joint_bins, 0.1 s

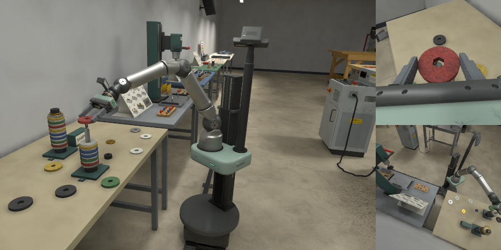R joints 29 26 27 83 32 19 131, 767 -50 257, 85 21 -48, 24 -97 0, 74. Torso joints 351. Base. Camera 1170 996 601, -65 -69 -33, -74 67 3

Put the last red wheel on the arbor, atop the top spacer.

127 129 128 127 128 127 128 149 128 128 128 128
